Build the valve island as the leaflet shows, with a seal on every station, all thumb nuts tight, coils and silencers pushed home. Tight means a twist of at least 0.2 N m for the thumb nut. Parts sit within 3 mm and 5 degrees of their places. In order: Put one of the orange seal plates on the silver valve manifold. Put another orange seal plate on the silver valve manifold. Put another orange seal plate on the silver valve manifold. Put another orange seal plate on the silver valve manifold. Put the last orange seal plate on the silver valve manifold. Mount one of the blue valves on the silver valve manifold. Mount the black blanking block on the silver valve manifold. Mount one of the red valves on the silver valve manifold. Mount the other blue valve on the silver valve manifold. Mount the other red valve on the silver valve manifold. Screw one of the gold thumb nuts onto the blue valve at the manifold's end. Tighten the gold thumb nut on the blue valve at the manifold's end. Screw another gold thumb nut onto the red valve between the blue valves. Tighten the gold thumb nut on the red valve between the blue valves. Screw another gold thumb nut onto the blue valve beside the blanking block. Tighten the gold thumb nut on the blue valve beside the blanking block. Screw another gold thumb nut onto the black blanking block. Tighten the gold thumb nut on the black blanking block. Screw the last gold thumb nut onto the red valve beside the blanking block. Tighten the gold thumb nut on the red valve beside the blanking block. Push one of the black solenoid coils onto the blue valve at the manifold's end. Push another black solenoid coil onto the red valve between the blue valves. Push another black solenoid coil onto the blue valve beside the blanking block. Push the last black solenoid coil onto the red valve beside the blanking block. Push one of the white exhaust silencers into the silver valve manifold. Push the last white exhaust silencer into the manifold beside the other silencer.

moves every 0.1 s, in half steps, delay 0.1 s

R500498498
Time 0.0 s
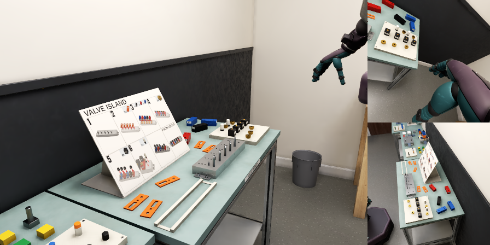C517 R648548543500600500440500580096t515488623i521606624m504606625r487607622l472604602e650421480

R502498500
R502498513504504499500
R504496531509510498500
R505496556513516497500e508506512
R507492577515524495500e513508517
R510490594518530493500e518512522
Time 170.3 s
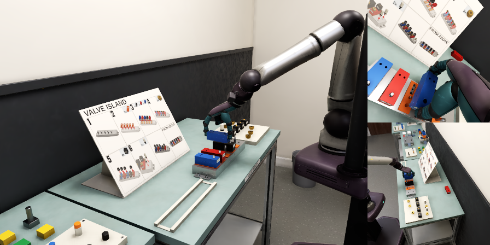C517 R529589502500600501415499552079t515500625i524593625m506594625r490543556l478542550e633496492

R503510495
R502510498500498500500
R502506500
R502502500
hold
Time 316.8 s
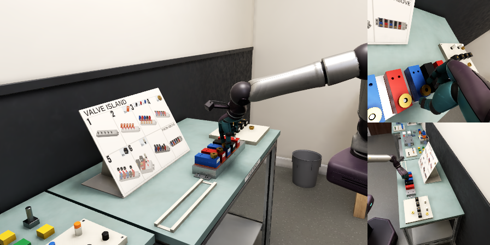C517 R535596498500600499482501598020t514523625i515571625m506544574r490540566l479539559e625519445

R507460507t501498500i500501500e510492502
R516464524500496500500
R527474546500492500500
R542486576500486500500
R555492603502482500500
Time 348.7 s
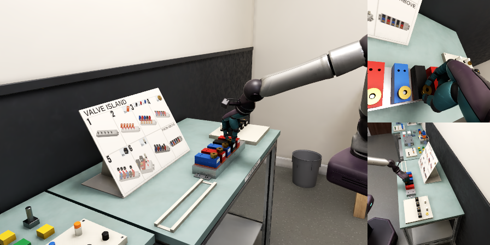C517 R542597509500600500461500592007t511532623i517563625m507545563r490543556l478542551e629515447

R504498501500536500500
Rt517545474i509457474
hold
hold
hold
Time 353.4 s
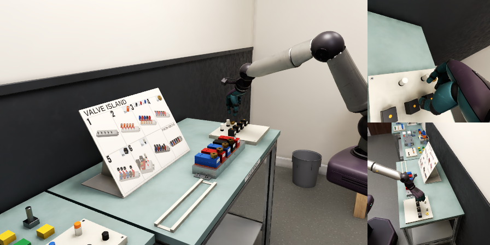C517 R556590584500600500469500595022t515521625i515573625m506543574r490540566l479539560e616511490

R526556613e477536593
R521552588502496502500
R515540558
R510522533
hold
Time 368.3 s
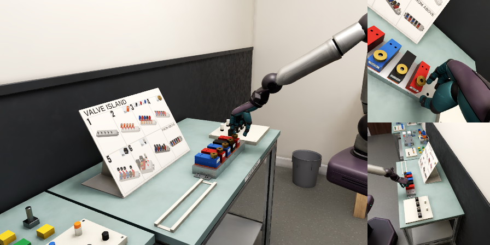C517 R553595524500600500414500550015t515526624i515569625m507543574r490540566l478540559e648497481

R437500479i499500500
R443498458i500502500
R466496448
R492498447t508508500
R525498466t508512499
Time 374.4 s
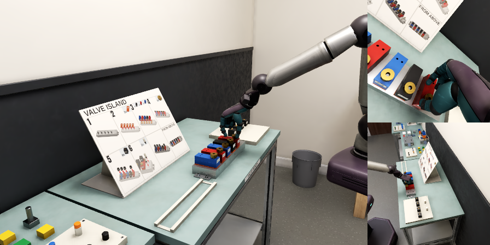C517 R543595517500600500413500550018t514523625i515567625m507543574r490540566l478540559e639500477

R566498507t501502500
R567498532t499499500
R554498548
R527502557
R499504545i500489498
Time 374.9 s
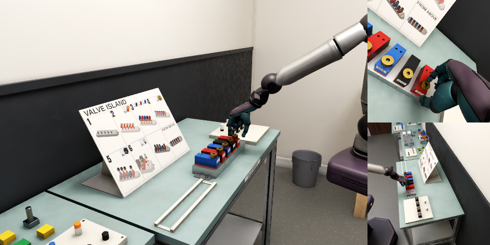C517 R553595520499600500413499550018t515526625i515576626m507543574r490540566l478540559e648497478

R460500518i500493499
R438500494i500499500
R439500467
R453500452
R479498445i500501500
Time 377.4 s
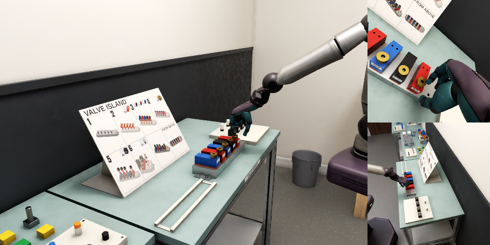C517 R554595522499600500413499550015t515526624i515568625m507543574r490540566l478540559e648497479

R438500496i500499500
R439498467
R453498450
R481498445
R508500453t509510500i500501500
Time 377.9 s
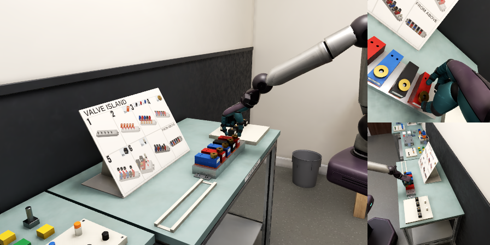C517 R544595518500600500413500550020t512520625i515567625m507543574r490540566l478540559e639500476

R542500482t506509499
R566498507t501502500
R567498534
R554498548
R528502555t499499500i499495499
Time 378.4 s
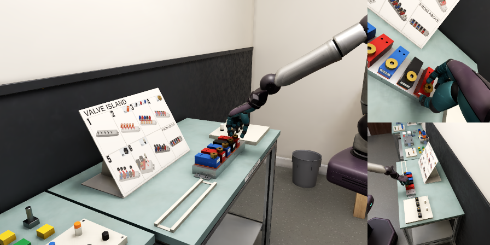C517 R551595518499600500413499550016t516527624i516572626m507543574r490540566l478540559e646498477

R501508545i499495500
R484504529i500496500
R487500516i500499500
hold
Ri500501500
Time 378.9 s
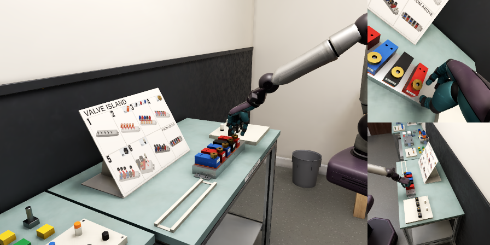C517 R552596525500600500414500550014t515526624i515567625m507543574r490540566l478540559e645498480

hold
hold
R490500480500484500500t500498500i500502500
R479504463500466500500
R479504463500452500500
R488504477500448500500
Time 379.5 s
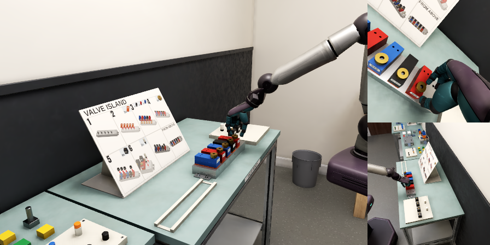C517 R550596522500600500409500541017t515524624i515569625m507543574r490540566l478540559e645498482

R498500491500446502500
R500498498500446502500e501500547
R502496500500446502500
R500496500500448502500
R502496500500462502500
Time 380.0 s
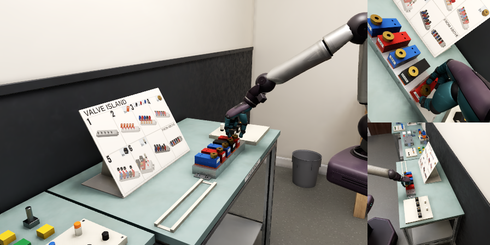C517 R548596520500600500400500506017t515524624i515569625m507543574r490540566l478540559e645498491

R502498500
hold
Rt500506500i500495500
hold
R504500501i500495500
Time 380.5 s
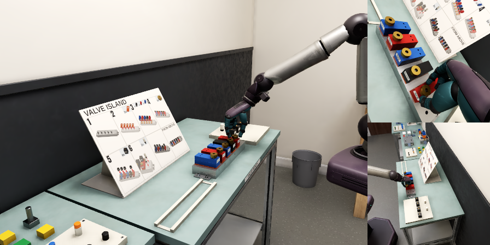C517 R548596520500600500400500493014t515527624i515567626m507543574r490540566l478540559e644498495

Rt500499500i500494500
Rt500502499i500498499
Rt502520494i503481494m500500499r500501498l501500499
Rt504537484i507466483m500500497r500500497l501500498
Rt506547474i509456473r500500497
Rm500500497r500500497l500500498
R502498500500504500500m500500497r500500497l500500498
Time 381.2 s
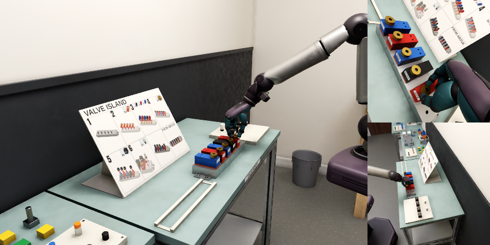C517 R548597520500600500400500493008t516531624i515563625m507544571r490540564l479540557e644498495

R500498498500508500500t505544475m500500497r500500497l500500498
R500498498500512500500i509456472m500500497r500500497l501501498
R500498498500516500500
R500498500500524500500m500500497r500500497l500501498
R502498500500534500500
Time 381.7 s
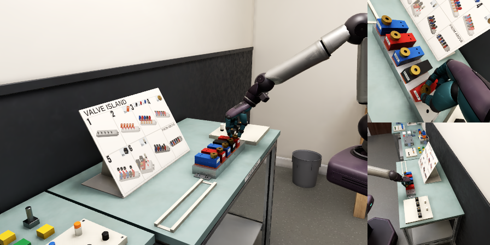C517 R549597520500600500400500500007t515531624i516563625m507544567r491540560l479541554e644498493

R502498500500540500500t507544475i509456473m500500497r500501498l500500498
R502498500500542500500
R500498500502532500500m500501498r499501499l500501498
hold
R502498502t512543475r499501499
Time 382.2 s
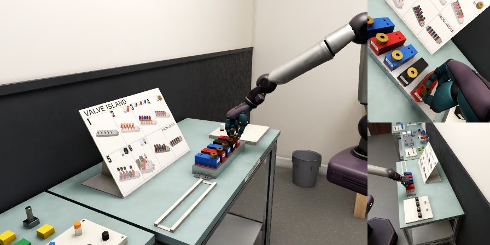C517 R548597520500600500403500524007t510532623i516563625m507544564r490541557l478541551e645498487

hold
hold
Rt514543475r500502499
R502498502500508500500
R502498502500524500500
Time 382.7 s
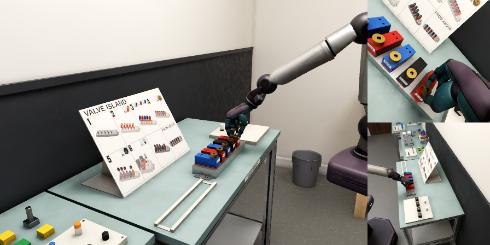C517 R549597520500600500403500526007t511532623i516563625m507545563r490542556l478542551e645498487

R500498502500538500500
R500498500500548500500
R500498500500550500500
R502498500500552500500
R502498502502552500500
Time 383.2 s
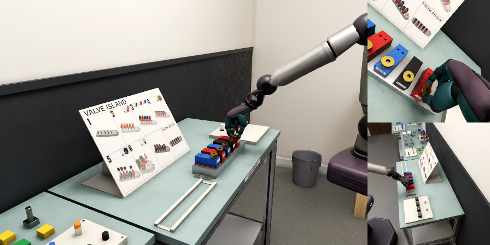C517 R549597520500600500412500547007t513532623i516563625m507545563r490543556l478542551e643499479

R502498502502554500500e469528410
R502498502502554500500
R502498502502554500500
R502498502500552500500t514544475i509457474
R502498502500552500500
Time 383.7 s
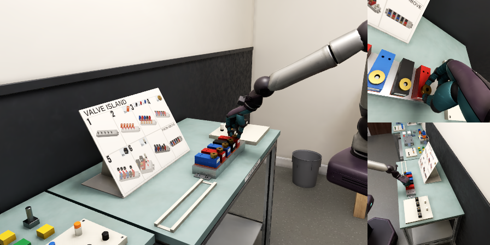C517 R548597520500600500434500575007t511532623i516563625m507545563r490543556l478542551e637504463

R502498502500548500500
R502498502500538500500
R502498502500528500500
R502498502500522500500
R502500500500494500500t516544474
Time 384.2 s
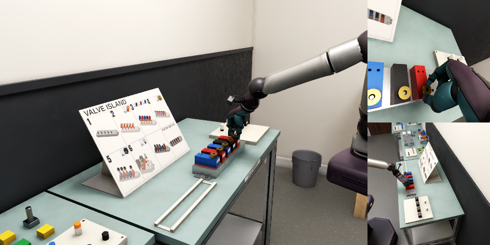C517 R548597520499600500459500591007t510532623i516563625m507545563r490543556l478542551e631511452

hold
hold
Rt517544474
hold
R502498500500508500500
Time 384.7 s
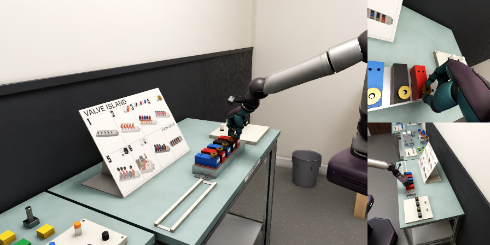C517 R548597520499600500455500590007t511532623i516563625m507545563r490543556l478542551e632509453

R502498500500520500500
R502498500500526500500
R502498500500522500500t517544474i510457475
hold
hold
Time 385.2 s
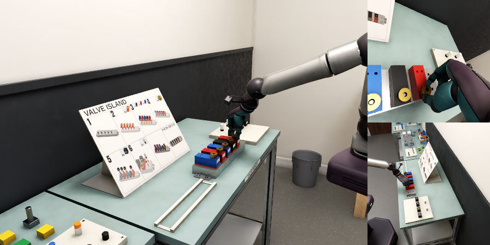C517 R548597520499600500464500593007t512532623i516563625m507545563r490543556l478542551e631512451

hold
hold
Rt510525491i504476491
Rt499500500i500499500
Rt500498500i500502500
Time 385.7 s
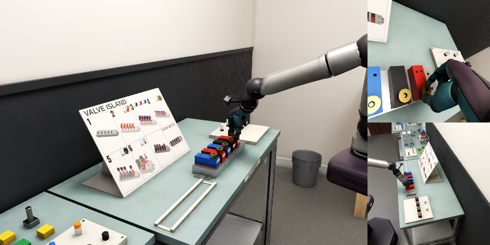C517 R548597520499600500466500594008t513531624i515564625m507545563r490543556l478542551e630512450

Rt500497500i500504500
Rt502492500i500507500m500499503r500499502l500499501
R502498500t503491500i500508500m500500506r500496504l501497503
Rt502495500i500504500m500498507r500499505l501498505
Ri499499500m499500506r500499503
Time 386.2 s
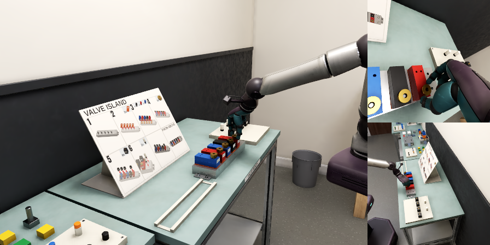C517 R548597520500600500467500594019t513523624i515571625m507544566r490542557l478541552e630513450

Ri500498500m499500505r500501505l500500502
R502498500t501501500l500500503
R502496500
Rm500500502r500500502l500500503
hold
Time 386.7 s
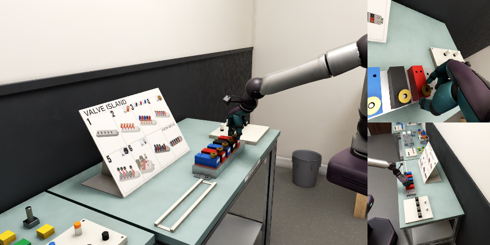C517 R548596520500600500467500594020t515522624i515571625m506543573r490541564l478539557e630513450

Rr500499501
Rr500499501
Rl501500501
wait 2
R502490500
R504482501
R504468503500498500500
R504460511500494500500t500496500i500504500
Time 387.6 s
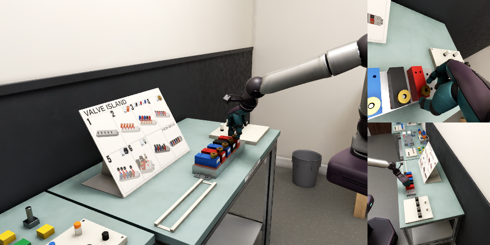C517 R548595520499600500467500594020t515522624i515571625m506543574r490540566l479539560e631512450

R505464534500484500500
R508474563500470500500
R511488598498454500500
R514496623498442500500e511454627
R515504636500436500500e504464633
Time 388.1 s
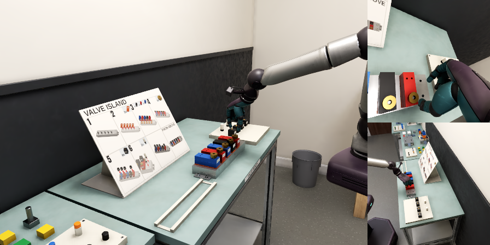C517 R549590528500600500455500589026t515519624i516575625m506543575r490540566l479539560e634507459

R515510636502436502500e496478630
R515522628502440502500e487490622
R513536617502446502500e482500619
R512544600502454502500e484506611
R510540573501466504500e488508589
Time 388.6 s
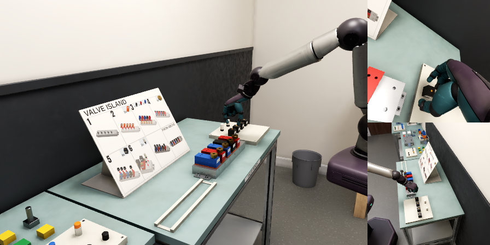C517 R552594555501600499420502560026t515519624i516575625m506543575r490540566l479539560e631502489

R507528546501478504500
hold
hold
hold
R504500501
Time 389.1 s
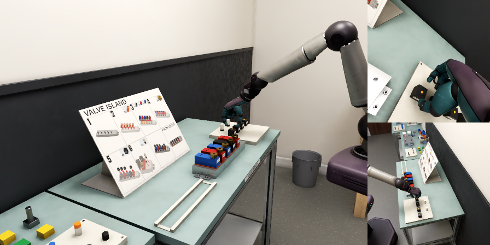C517 R552599563500600500413500550026t515519624i516575625m506543575r490540566l479539560e631503496

hold
hold
R504502499
R504504499
R504514499
R504524499
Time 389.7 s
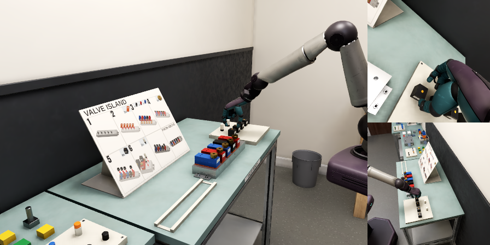C517 R553599563500600500413500550026t515519624i516575625m506543575r490540566l479539560e631503497

R502532498
R502534498t500503500i500497500
R502528500t500504500i500496500
R502520500
Rt500504500i500496500
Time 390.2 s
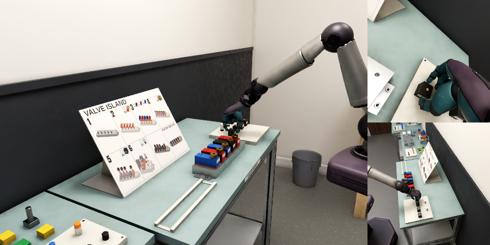C517 R553606563500600500413500550021t515522624i516572625m506543575r490540566l479539560e629504499

R502504500i499496500
Ri499496500
Rt500503500i500496500
Ri500495500
Rt500500501i500495500
Rt500503500i500496499m500500499
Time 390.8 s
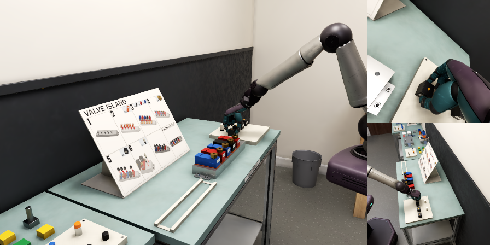C517 R553606563500600500413500550016t515525624i515567626m506543574r490540566l479539560e629505500

Rt500510498i501490497m500500497r500500498l500500498
Rt501517495i502485495r500500497
Rt501517495m500500497l501500497
Rt502518495i503484495m500500497r500500497l501500497
R504492499m500500497r500500497
R504482499m500500497l500500498
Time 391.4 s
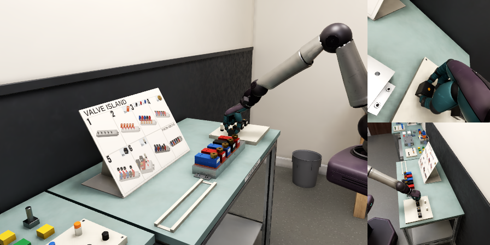C517 R553607563500600500413500550013t515526624i516566625m506544570r490540562l479539556e629505500

R502462498m500500497r500500497l500500498
R501442496
R495424485m500500497r500501497l500501498
R484416466
R472424437m500500497r500501498l500501498
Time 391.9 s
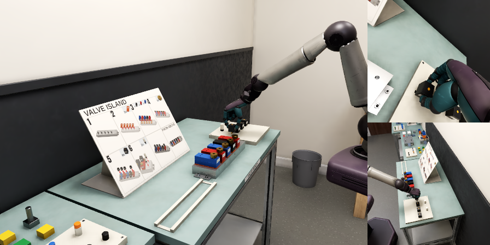C517 R553599562500600500413500550013t515526624i516566625m506544566r490540559l479540554e631503496

R459442412
R449464390
R441480380m500501499r499501499l500501499
R438490373e486510430
R438496371
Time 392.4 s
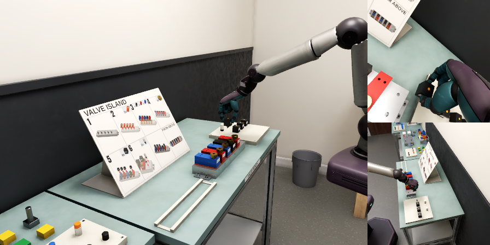C517 R544589546500600500413500550013t515526624i516566625m506544563r490541557l478541552e634501485

R439498369r500502499
R439498369
R438496371
R438498371
R436498371
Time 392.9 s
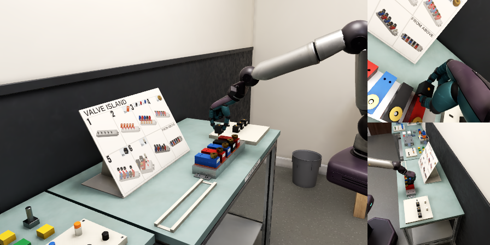C517 R531588521500600500413500550014t515526624i516566625m506545563r490543556l478542551e630504472

R437498369498500500500
R436498371e469544430
R440498375
R446498385
R456498405
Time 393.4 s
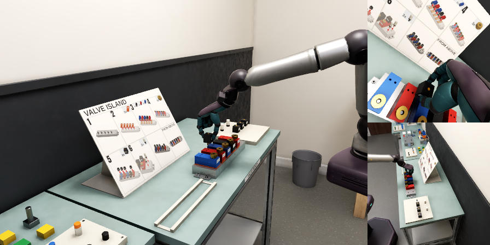C517 R518588495500600500413500550014t515526624i516566625m506545563r490543556l478542551e625512458

R471498433
R481500462
R492504480
R497508493
R500510498
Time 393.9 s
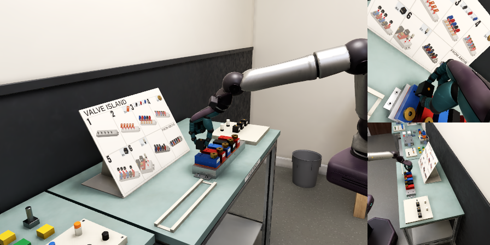C517 R511589482500600500413500550014t515526624i516566625m506545563r490543556l478542551e621517452

R502508500
hold
Rt503517495
hold
hold
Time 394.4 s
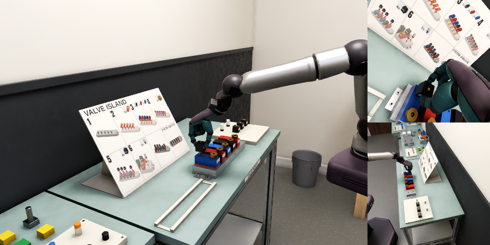C517 R511590482500600499413500550014t515526624i516566625m506545563r490543556l478542551e621517452

hold
R504500501502502500500
R504502499
R504504499504504499500
R504504501
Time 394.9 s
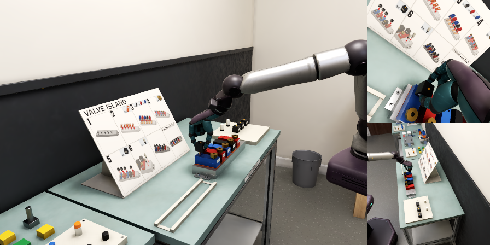C517 R511591482500600500414500550014t517526624i516566625m506545563r490543556l478542551e621518452

hold
R502500500502502500500
R502504500
R502508498
R502512500
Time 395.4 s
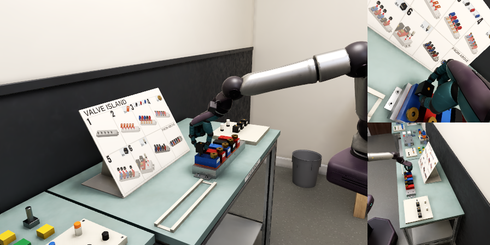C517 R512592482501600502415499552014t517526624i516566625m506545563r490543556l478542551e621519450

R502510500
hold
R504506501
hold
hold
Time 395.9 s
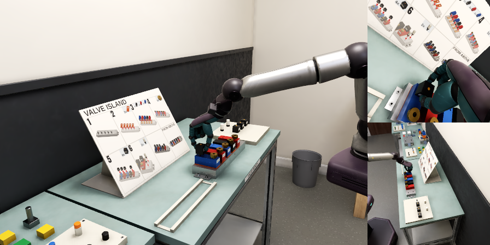C517 R511593482500600502415499552014t516526624i516566625m506545563r490543556l478542551e620519450

hold
R502506498
R502508498
R504514499
R504518499
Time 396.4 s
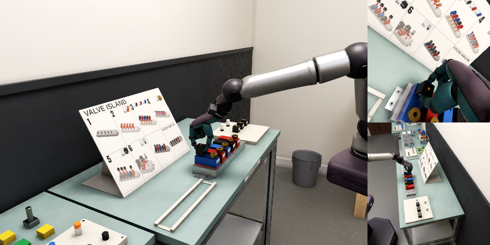C517 R512593482500600502415499552014t516526624i516566625m506545563r490543556l478542551e620519450

R504522499
R504524499
R504526499
hold
R504520499
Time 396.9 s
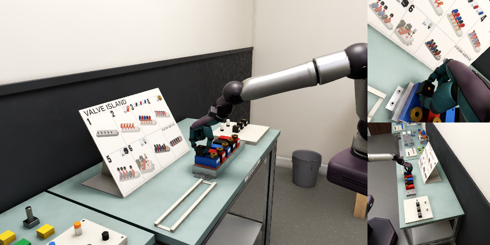C517 R512595482500600502415499552013t516527624i516566625m506545563r490543556l478542551e620520449

hold
hold
R504516499
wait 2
R504510499
R504506499
R502500500
R502498500t501512497i501487497
R502498500t500504499i500496499
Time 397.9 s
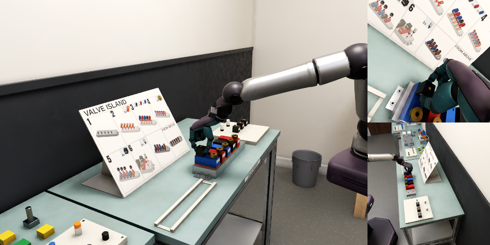C517 R512595482500600502415499552014t516527624i516566625m506545563r490543556l478542551e620520450

Rt500499500i500501500
R502498500t500497500i500503500
Rt500496500i500504500
hold
Ri500503500m500500502r500499501l500499501
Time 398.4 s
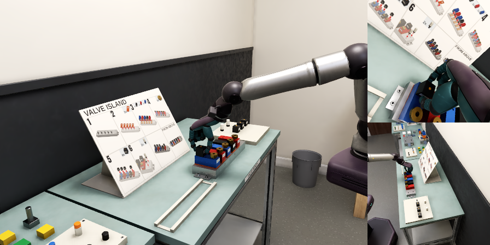C517 R512595482501600502415500552019t515523624i515570625m506545563r490543556l478542551e620520450

Rt500498500i500502500m500499506r500499502
Ri500502500r500498506l501498505
Rt500498501m500500506r500499504l501499504
R504496501i500501500m500500506r500497504l501498504
R504492501r500499505l500500504
